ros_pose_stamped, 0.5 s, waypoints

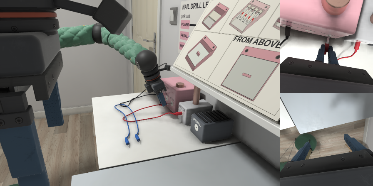R 475 -666 279, 0 0 -100, 0 -100 0, 110. L 829 -125 51, 38 0 -93, -1 -100 0, 13. Base. Camera 531 -870 411, 23 90 -37, 97 -25 -1
right_pose: {position: {x: 0.4751, y: -0.6657, z: 0.2789}, orientation: {x: -1.000, y: 0.000, z: -0.002, w: 0.002}}
right_gripper: {position: 0.1100}
left_pose: {position: {x: 0.8295, y: -0.1249, z: 0.0506}, orientation: {x: -0.982, y: 0.003, z: -0.191, w: 0.001}}
left_gripper: {position: 0.0126}
base: {forward: 0.0000, left: 0.0000, turn_left: 0.000}

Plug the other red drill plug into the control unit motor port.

right_pose: {position: {x: 0.4751, y: -0.6649, z: 0.2794}, orientation: {x: -1.000, y: 0.000, z: -0.003, w: 0.001}}
left_pose: {position: {x: 0.8435, y: -0.1248, z: 0.0509}, orientation: {x: -0.981, y: 0.002, z: -0.194, w: 0.001}}
left_gripper: {position: 0.0000}
